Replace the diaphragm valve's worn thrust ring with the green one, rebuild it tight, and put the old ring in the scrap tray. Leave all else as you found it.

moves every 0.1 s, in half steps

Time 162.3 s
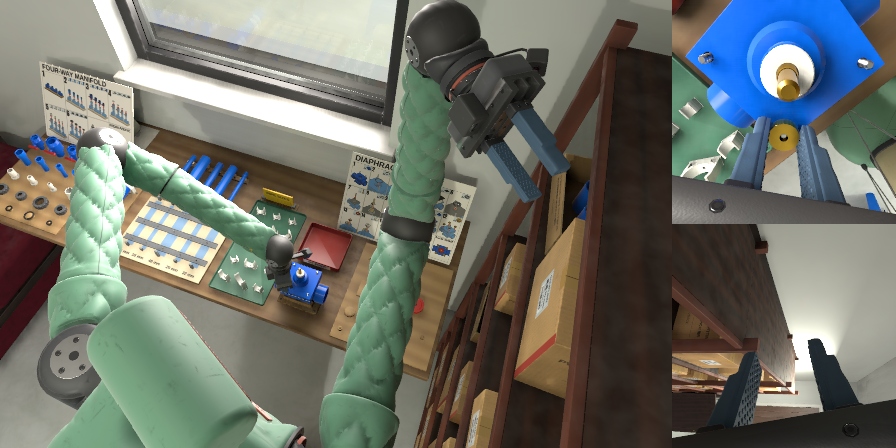C557 R559592326541513410519402495040e542708387 L465839416500600500527500404024e364713441

L501498496500416500500e489528496
L500498498500392500500
L501498496500384500500
L501498496500382500500e482544490
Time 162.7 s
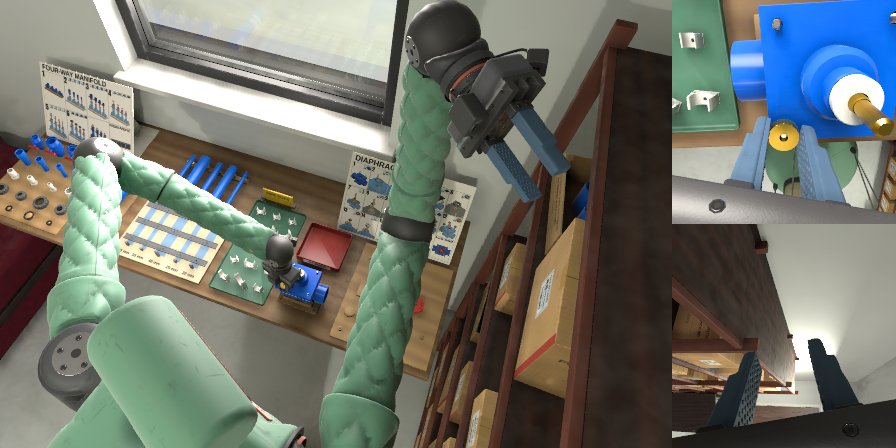C557 R559592326541513410519402495040e542708387 L465839416500600500587500451024e359720439

L501498496500382500500
L501498496500386500500e483538491
L501498496500384500500
L501498496500384500500e486538489
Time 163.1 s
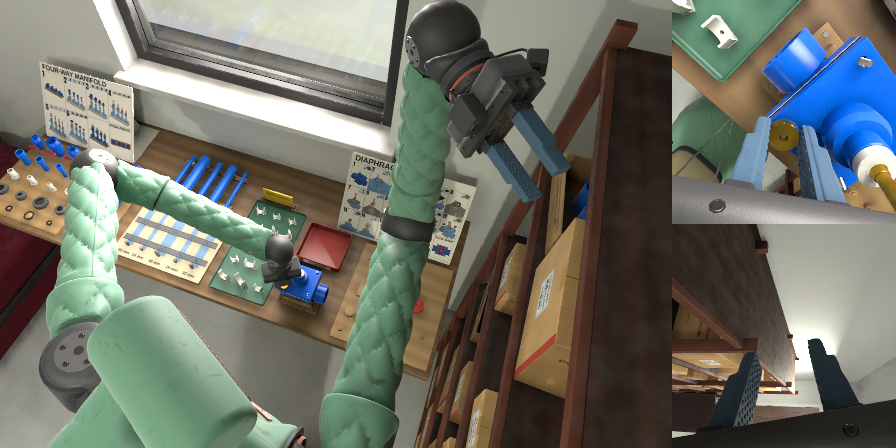C557 R559592326541513410519402495040e543708387 L465839416500600500594500533024e354728437

L501498496500384500500
L503498496500384500500e488536489
L503498496500384500500
L503498496500384500500e490534490
